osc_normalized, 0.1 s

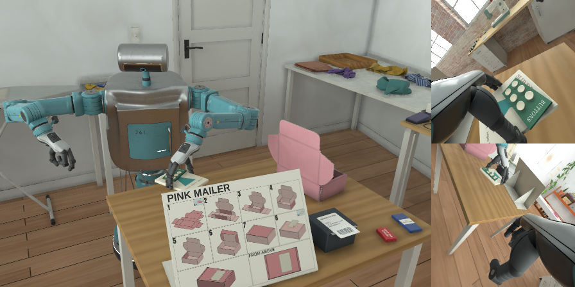R 499 -328 140, 0 0 -100, 70 71 0, 38, tips 16 10 114, 15 82 114, 6 44 74. L 612 84 113, 1 -2 -100, -68 74 -2, 96, tips 15 17 121, 21 -108 123, 4 -108 124. Base. Camera 1839 -55 801, -89 19 -41, 21 98 1

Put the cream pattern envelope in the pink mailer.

[0.000, 0.000, 0.000, 0.000, 0.000, 0.000, 0.21, 0.000, 0.000, 0.000, 0.000, 0.000, 0.000, 0.000, 0.000, 0.000, -0.085, -0.035, 0.013, -0.003, -0.008, 0.102, -1.00, 0.000, 0.000, 0.000, 0.000, 0.000, 0.000, 0.000, 0.000, 0.000, 0.000, 0.000, 0.000]
